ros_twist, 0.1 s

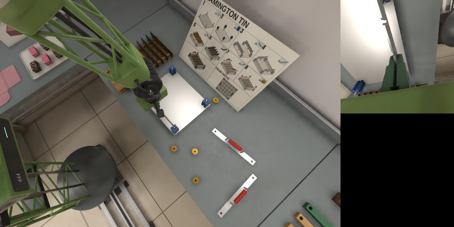R 752 -106 928, 0 0 -100, -99 -11 0, 2. Base. Camera 707 -361 1556, 12 30 -95, 83 -56 -7

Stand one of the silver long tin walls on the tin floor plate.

twist: {linear: {x: 0.002, y: 0.001, z: -0.010}, angular: {x: 0.00, y: 0.00, z: 0.00}}
gripper: {position: 0.000}
cmd_vel: {linear: {x: 0.000, y: 0.000}, angular: {z: 0.00}}
